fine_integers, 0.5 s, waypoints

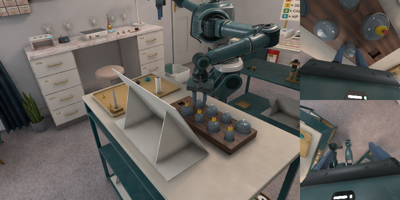R 389 -235 337, 0 0 -100, 0 -100 0, 110. L 128 570 53, -1 0 -100, 96 -29 -1, 33. Base. Camera 185 1397 558, 18 -85 -50, -98 -16 -9
38881,-23538,33713,-31412,-4,-5,11000,12823,56952,5270,-25151,-18746,63,3302,0,0,0

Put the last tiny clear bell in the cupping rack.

38897,-23514,33716,-31415,0,0,11000,12823,56952,5270,-25126,-18758,17,4402,-3,-6,0
